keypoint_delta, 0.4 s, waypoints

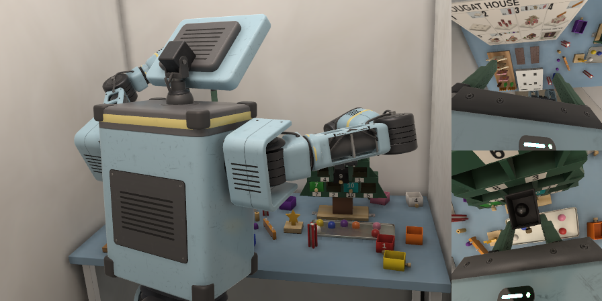R 342 582 1548, 12 90 42, 96 0 -27, 49. L -120 350 1783, 0 100 0, 83 0 -55, 110. Base. Camera 765, -2 28 96, 100 8 0

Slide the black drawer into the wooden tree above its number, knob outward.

R501501505504500496495500498 L500500500 B500500500
